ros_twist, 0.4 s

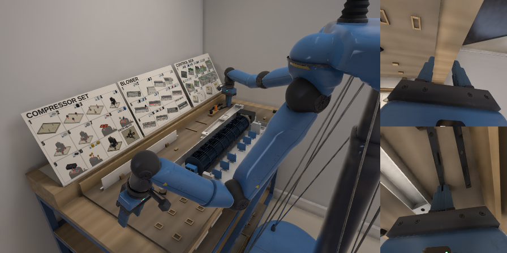R 656 -522 32, 0 0 -100, 96 -27 0, 3. L 446 596 98, 34 10 -94, -1 99 10, 45. Base. Camera -1 909 666, 50 -73 -46, -83 -56 -2

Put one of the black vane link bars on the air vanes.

right_twist: {linear: {x: -0.002, y: 0.000, z: 0.103}, angular: {x: 0.00, y: 0.00, z: 0.00}}
right_gripper: {position: 0.000}
left_twist: {linear: {x: -0.002, y: 0.000, z: 0.102}, angular: {x: 0.00, y: 0.00, z: 0.00}}
left_gripper: {position: 0.045}
cmd_vel: {linear: {x: 0.000, y: 0.000}, angular: {z: 0.000}}
